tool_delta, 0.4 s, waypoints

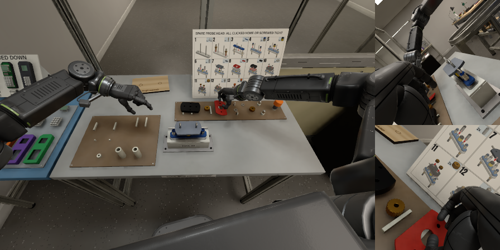R 157 506 495, -22 98 -2, -29 -4 96, 13, tips 14 21 90, 14 58 92, 5 36 62, -8 33 55, -18 33 50. L -165 402 364, 43 90 -6, -90 43 12, 46, tips 12 1 103, 13 -79 103, 5 -36 62, -8 -33 55, -18 -32 50. Base. Head -13 53. Camera 535, 0 80 59, 100 0 0

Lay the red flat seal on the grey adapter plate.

R504505500504506442501t500500500i500500500m500500500r500500501l501500500 L500500500500500500499t500500500i500501500m500500500r500500499l500500500 B500500500 E500500
